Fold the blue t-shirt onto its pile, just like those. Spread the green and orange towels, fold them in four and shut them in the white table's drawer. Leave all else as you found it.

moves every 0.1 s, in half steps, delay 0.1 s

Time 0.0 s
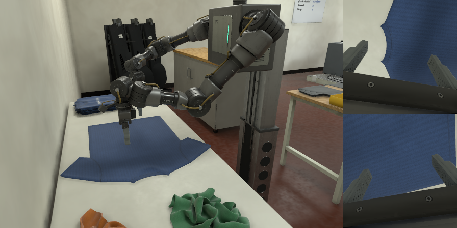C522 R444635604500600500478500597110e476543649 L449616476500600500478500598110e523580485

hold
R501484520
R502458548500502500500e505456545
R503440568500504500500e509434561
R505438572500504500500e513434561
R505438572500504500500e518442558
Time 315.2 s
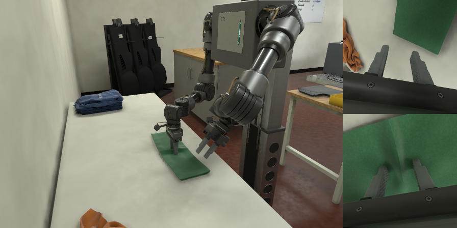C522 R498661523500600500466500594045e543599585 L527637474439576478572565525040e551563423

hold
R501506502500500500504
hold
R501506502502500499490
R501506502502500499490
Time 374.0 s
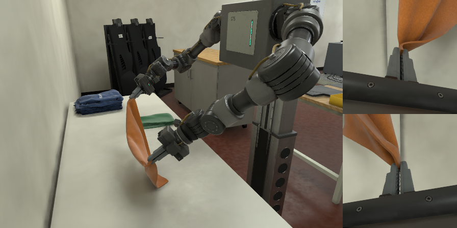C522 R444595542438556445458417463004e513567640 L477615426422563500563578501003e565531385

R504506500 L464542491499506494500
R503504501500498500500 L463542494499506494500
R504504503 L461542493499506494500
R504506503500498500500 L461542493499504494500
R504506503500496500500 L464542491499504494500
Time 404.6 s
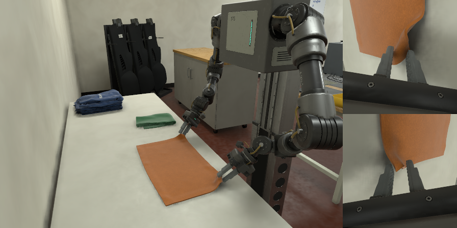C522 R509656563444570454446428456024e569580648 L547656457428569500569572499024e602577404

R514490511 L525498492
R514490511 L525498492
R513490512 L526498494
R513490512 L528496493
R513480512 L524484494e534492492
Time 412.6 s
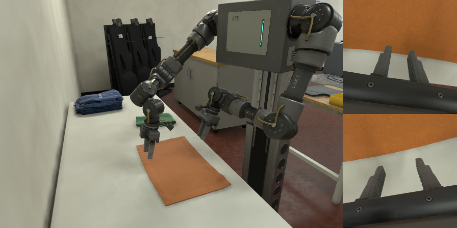C522 R469642483483598493537500407056e486567548 L530632506465593488468500595030e597595452

L495490503500492500500
hold
hold
L500498500
hold
R500504500 L500508500500500500507
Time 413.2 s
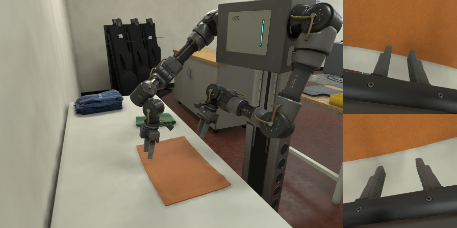C522 R469642483483598493537500407056e486567548 L529630507465593486463500593030e595594454

R498516501 L501530502
R499528503 L501550502500500500513
R499532503 L500558500
R498532501 L500560500500500500507
R498530501500500500500 L501558502
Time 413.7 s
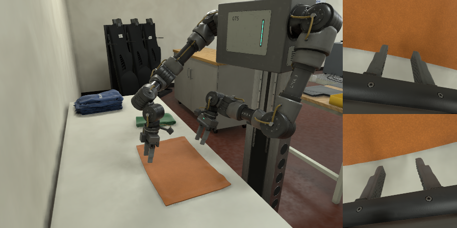C522 R469647483484598493537500407056e486568549 L529641507465593486463500593049e595594453

R499530503 L501558502500500500506
R499530503 L499558503
R499528503 L500550504
L501528502
R500504500
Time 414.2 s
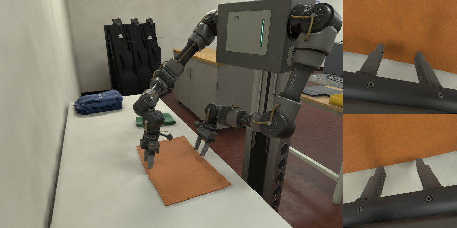C522 R468655484484598494537500407056e488570549 L529655507465593485463501593056e595594454

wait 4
R500498500
hold
hold
hold
R501516502 L500514500
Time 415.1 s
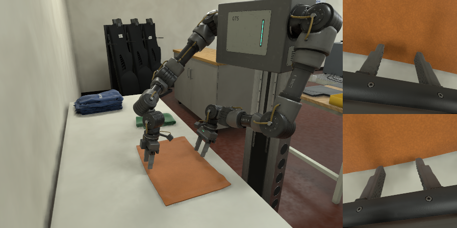C522 R468655484484598493537500407056e488570549 L529655507465593486463500593056e595595454

R499530503 L498528501
R501528502 L499524503
R500514500 L500514500
R500508500 L500508500
R500508500 L500508500
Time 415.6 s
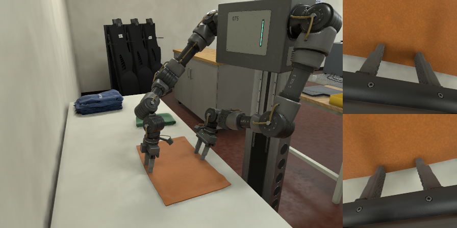C522 R468660484484598494537500407056e490571548 L529660507465593486463501593056e595595456

R500508500 L500508500
R499508498 L500508500
L500508500
hold
R500506500
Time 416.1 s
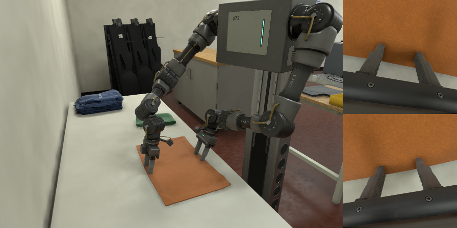C522 R468661484483598494537500407056e490571547 L529661508465593486463500593056e595595456

hold
R500504500500500500490 L500506500502502499490
R500504500500500500490 L500506500502502499490
L499506498500500500490
R500504500500500500504
L499506498500500500504
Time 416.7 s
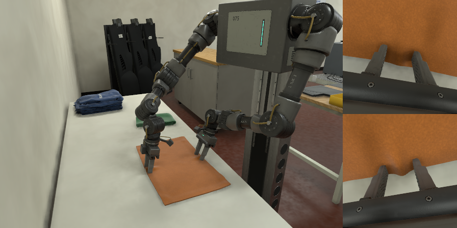C522 R468661484483598493537500407050e490571547 L529661508465593486463500593046e595595456

hold
hold
R500506500500500500490 L501506497499500498490
R500504500500500500490 L499506498499500498490
R501504502500500500490 L499506498500500500490
R499506503502500499503 L501506497500500500497
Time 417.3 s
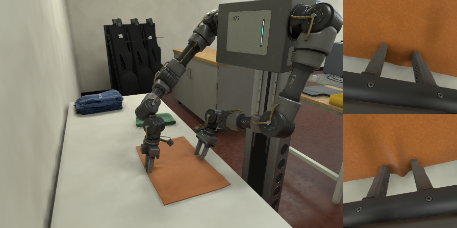C522 R468661484483598493537500407040e490571547 L528661508465593486463500593040e595595456

hold
R500504500
hold
R500504500500500500490 L501506497499500498492
R500504500500500500490
R500506500500500500490
hold
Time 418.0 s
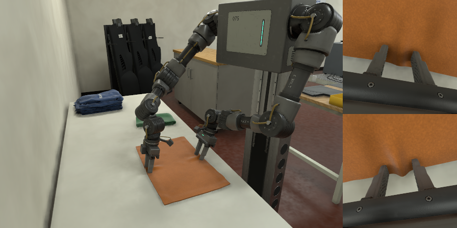C522 R468661484483598494537500407043e490571547 L528661508465593486463500593043e595595456

hold
hold
hold
R499504503500500500504
R499504503500500500497 L501506497500500500494
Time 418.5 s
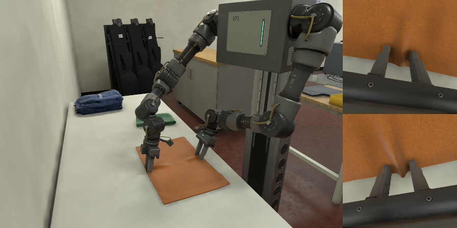C522 R468661484483598494537500407033e490571547 L528661508465593486463500593035e595595456

hold
hold
R500504500500498500492
hold
hold
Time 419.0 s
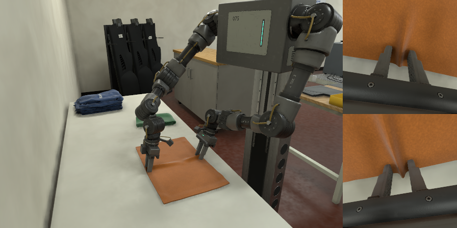C522 R468661484483598493537500407029e490571547 L529661508465592486463500593029e595595456

R500504500500500500494 L499506498499500498493
hold
hold
hold
R499506503502500499494 L501506497500500500494
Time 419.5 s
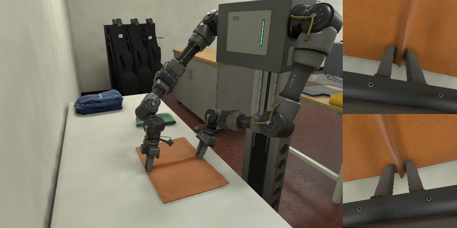C522 R468661484483598493537500407023e490571547 L528661508465593486463500593023e595595456

hold
R500504500
hold
R500504500500500500493 L501506497500500500493
hold
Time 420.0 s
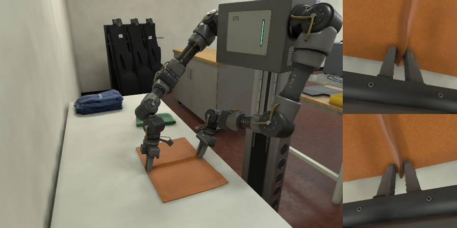C522 R468661484483598494537500407011e490571547 L528661508465593486463500593012e595595456

hold
hold
R501506502500500500496 L499506498499500498496
hold
R499504503 L501506497
hold
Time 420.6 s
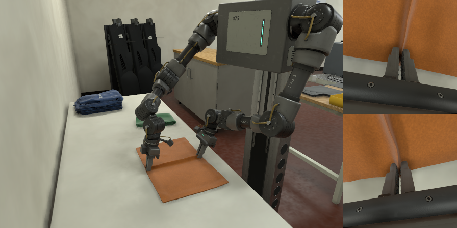C522 R468661484483598493537500407006e490571547 L528661508465593486463500593006e595595456

hold
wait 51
R495480498497502499500 L499484489496504497500
R490456494495506498500 L499460480494506496500
R487440491494508496500 L496444475495508498500
R490440494494508496500 L497444477495508498500
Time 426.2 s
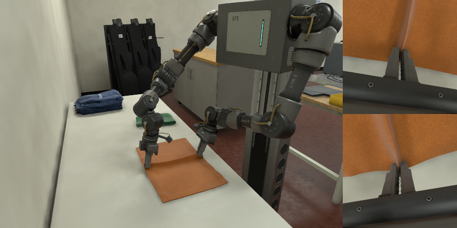C522 R467656483484598491534497406006e488570549 L528656505466593485466503594006e595595454

R490438494495508498500 L499444476492506497500
R490440494495508498500 L499444476492506497500
R489442492494506496500 L498442479492508497500
R489446492492508497500 L496444475492508497500
R489456492489512497500 L493452463490512498500
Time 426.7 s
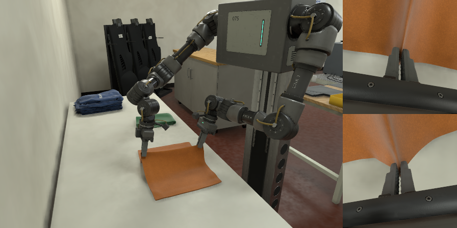C522 R464640481486598486528491404005e484566551 L528640499466592482473509596006e597594450

R487464493487516496500 L491462451487516500500
R487468491487518496500 L489468443484520499500
R488468490487520496500 L485468440484520499500
R488466490487520496500 L485466440486520498500
R487466491485520497500 L484464443487520500500
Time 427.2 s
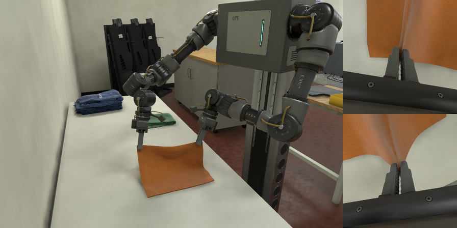C522 R461630479486596477512479403005e482565555 L525630485464590476488521597006e598593444

R487466491485518497500 L486466442485520501500
R487466491485518497500 L486468442485520501500
R487466491485520497500e490492516 L485468440484520499500
R487466491485520497500e489492517 L483468441485520501500
R487466491484518495500 L484466443485520501500
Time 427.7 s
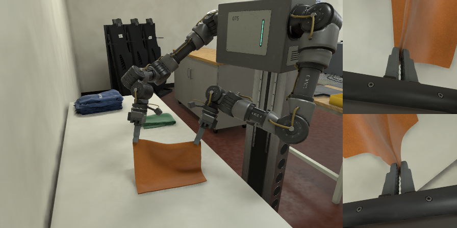C522 R457621476484593467494466406005e480564559 L521621470459587472506533594006e601592437

R488468490486518494500 L485466445485520501500
R488466490487520496500 L487466444484520499500
R488466490485520497500 L487466444486520498500
R487466491485520497500 L487466444487520500500
R489468492485518497500 L486466442485520501500
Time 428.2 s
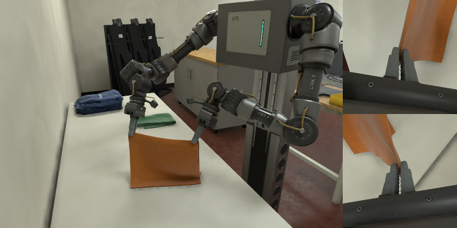C522 R454612474481589457477454414005e479564562 L517613455454583469524545586006e605591433

R494472488483518502500 L480472438482522505500
R498482483480518506500 L473480438482522509500
R502486481479518508500 L468484438484522513500
R502486481479518508500 L466486437484522513500
R503486483479518508500 L465484439482522514500
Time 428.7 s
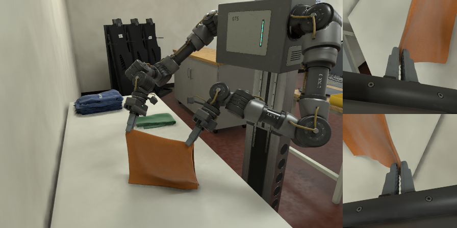C522 R453606470471580447465440428005e481568566 L511607439442575468536559572005e609588426

R501486484479518508500 L466484441482522514500e497434407
R501484484479518508500e531532520 L467484440484522513500e500426408
R501484484480516510500e530530519 L470486441483522511500
R503484485480516510500e522522520 L471486439483522511500
R502484486479518508500 L471486439484522513500
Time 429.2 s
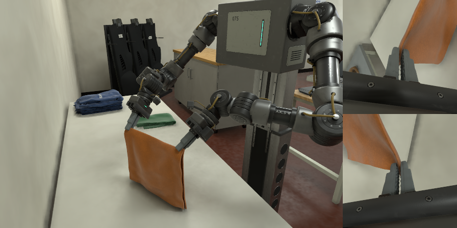C522 R453603465457567440460426446005e488576571 L502603423428563469542574553005e609572404

R502482486479518508500 L470484441484524513500
R502482486478518509500 L468484442484524513500
R500482487478518509500 L468486442484522513500
R500484487479518508500 L472486445484520513500
R499490494488512506500 L485490465488514508500
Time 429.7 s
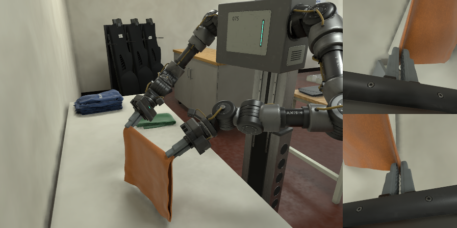C522 R454598461443553437459415467005e490577574 L493599408417550477542585533005e612563395

L496496484
hold
R496498505
hold
hold
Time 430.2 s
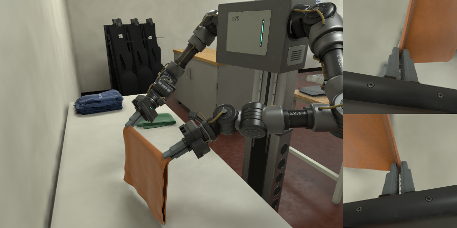C522 R454597461440549437459413472005e490577573 L492598405414547480541587528005e613561394

hold
hold
hold
hold
hold
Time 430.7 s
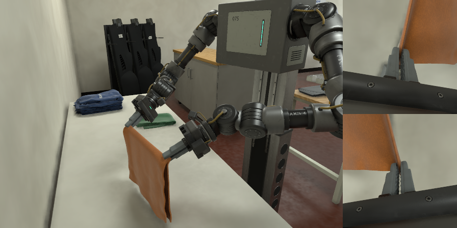C522 R454597461440549437459413472005e490577572 L492598405414547480541587528005e613561394

hold
hold
hold
hold
hold
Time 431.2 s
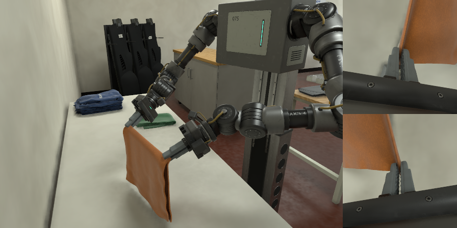C522 R454597460440549437459413472005e490577573 L492598405414547480541587528005e613561394

hold
hold
hold
hold
hold
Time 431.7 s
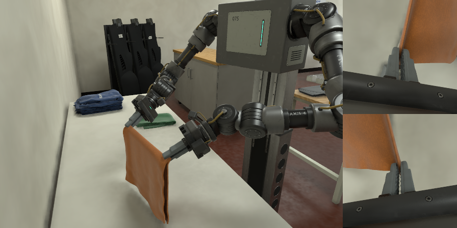C522 R454597460440549437459413472005e490577573 L492598405414547480541587528005e613561394

hold
hold
hold
B500500496
B500500484
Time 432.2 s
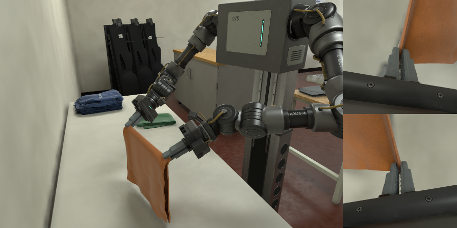C522 R454597461440549437459413472005e490577573 L492598405414547480541587528005e613561394

B500500467
R495500507 L498500501 B500500452
L497500504 B500500441
R494500510 L497500504 B500500434
B500500431
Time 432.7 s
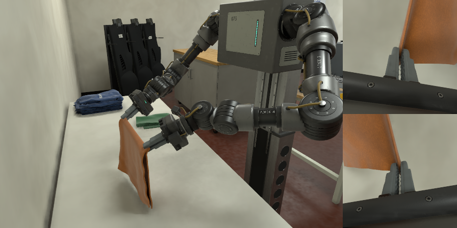C522 R444598486430549447455413478005e496577588 L472598424412547494545587521005e594561394

R498498505500502500500 B500500430
R499498503 B500500435
B500500444
B500500456
R498500501 B500500471
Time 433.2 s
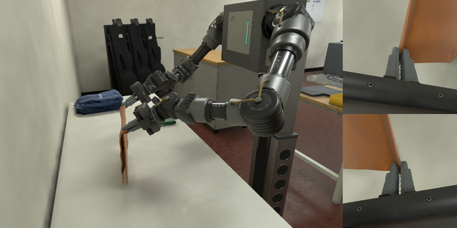C522 R437597525420549465451413490005e513577612 L450598459413547514549587510005e560561401

R499500498 L504500494 B500500487
R500498496 L504500491
hold
hold
R498500505
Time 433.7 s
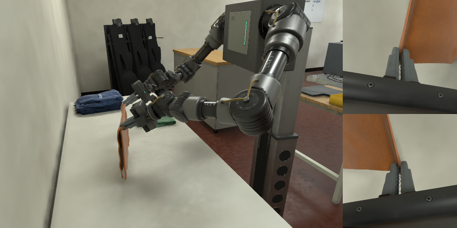C522 R437597530419549469451413492005e517577617 L448598464414547518549587508005e553561403

hold
R498500505500500500500
hold
hold
hold
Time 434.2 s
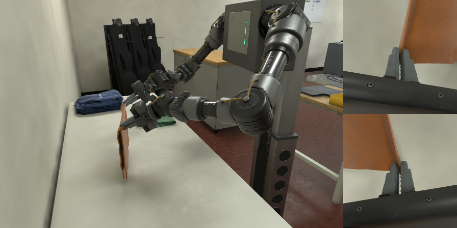C522 R437598530419549468451413491005e517577617 L448598464414547517549587508005e553561403

hold
R501500502500500500500 L501500502500500500500
hold
hold
hold
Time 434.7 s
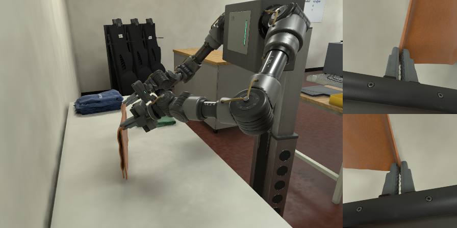C522 R438598530419549468451413491005e517577617 L448598464414547518549587508005e553561403

hold
hold
R497510504 L500510500
R496522506 L501522502500498500500
R497530508 L502528504
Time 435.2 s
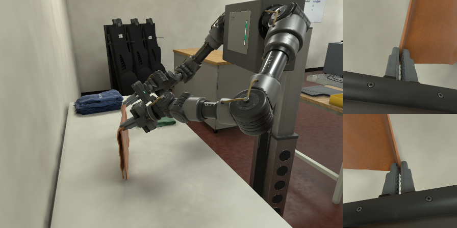C522 R437599530419549468451413491005e517578617 L448599464414547518549587508005e553561403

R500532509 L505530504499496498500
R519538511502502495500 L521536505500496496500
R539540510503500492500 L539542505501498493500
R550542510502500490500 L551544508502500490500
R551544512502502490500 L554544509502498490500
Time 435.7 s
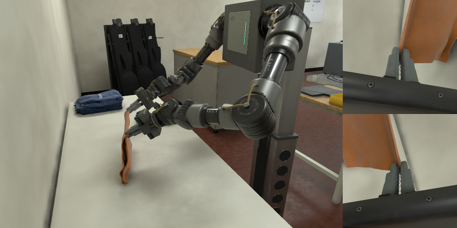C522 R442608532421552468448415490005e520580618 L453608466415550517552585509005e556565405

R549544513502502490500 L553544507502498490500
R548544511502500490500 L552544505502498490500
R548544511502500490500 L553544507501500488500
R548544511502500490500 L555546506501500488500
R550546510502502490500 L556546505502498490500
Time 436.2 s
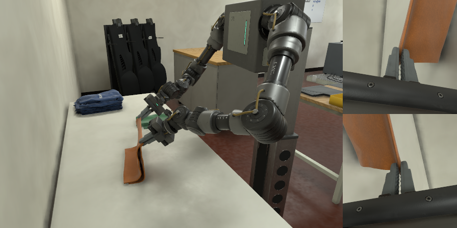C522 R455620535426559469441420489005e528583621 L466619468420557518559580510005e563569404

R548544511502502490500 L556546505502498490500e525510496
R549544513502500490500 L555544506502498490500
R549544513503500492500 L552546505500498491500
R550542510501502493500 L550544506500500491500
R549538509502502495500 L547542505
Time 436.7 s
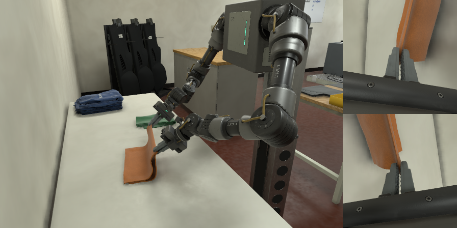C522 R468631537431565470435425488005e535587624 L480631470425563519565575511005e569572404

R545534509502500495500 L547536503500498496500
R543534509 L547536505500498496500
R541534510501502497500 L546534506500498496500
R541536510502502495500 L544536507500498496500
R540536509e518504504 L545534504499498494500
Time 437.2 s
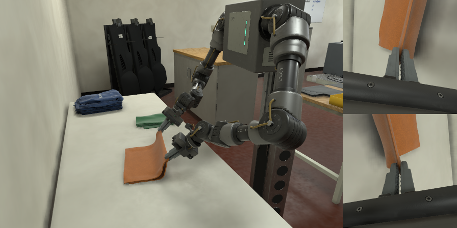C522 R480641539433568471432428488005e541589625 L492640472427566519568572512005e576576405

R541536510501500497500 L547534505499500494500
R544536511502500495500 L547536503500500496500
R544536511 L547538505500498496500
R543534509500502496500 L547536503500498496500
R543534509500502496500 L547538503500498496500e519508506
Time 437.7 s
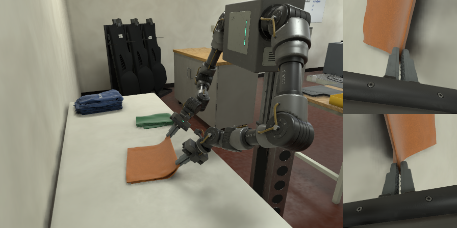C522 R491650541436571471429431487005e547591626 L503649474430569520571569512005e583579407

R543534509503502496500 L547538503500498496500e519508506
R541532510503500496500 L542532503500498496500
R524520508 L528520502
hold
hold
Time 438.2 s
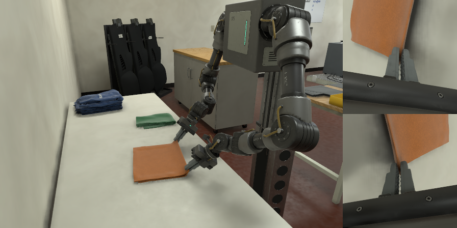C522 R500657542438573471427433487005e553593627 L512656476432570520573567512005e587581409

R497502504
hold
hold
R500500504502502499503 L501500497499500498503
hold
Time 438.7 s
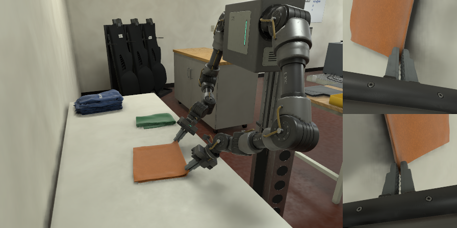C522 R500657543438573471427433487005e553593626 L512656476432570520573567512005e587581409

R499500503500500500509 L501500497500498500509
R498500501500500500500 L502500499500498500500
R499500498500500500508 L501500502500500500508
hold
R502498499 L503500501
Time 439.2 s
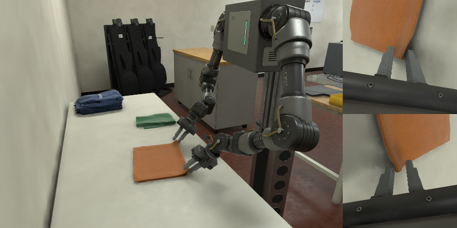C522 R500657543438573472427433487022e553593627 L512656475432571520573567512022e588581409

R513494504 L513496500
R528490511500500500504 L526490498500500500504
R535486511 L533486494
R534482510 L535482493
R522468509 L524468494
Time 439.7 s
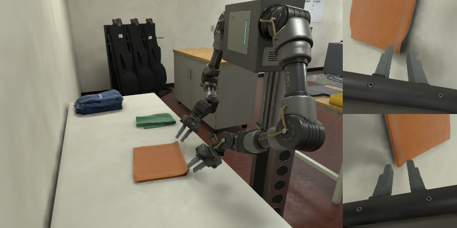C522 R506655545438573472427433487026e556593628 L518654474432571520573567512026e591580407

R513452507 L513452498
R506444504 L506444499
R507442501500500500504e499502498 L508442498500500500504
R507440501e503504492 L508442498
R507446501e509506487 L506448499
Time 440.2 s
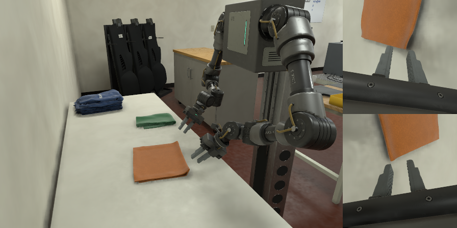C522 R509641546438573471427433487030e558592631 L521641474432571520573567512030e594576402

R504466500 L504466498
hold
hold
hold
hold
